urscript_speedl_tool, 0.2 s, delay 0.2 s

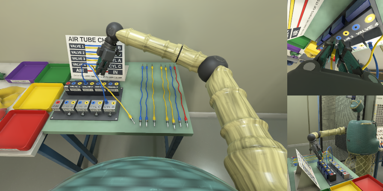R -249 479 600, -48 85 -24, 45 0 -89, 12. Camera 1452, 0 76 65, 100 0 0

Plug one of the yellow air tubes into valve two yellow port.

speedl(in_tool([-0.033, -0.009, 0.053, 0.05, -0.04, 0.05]), a=5)
rq_move(255)
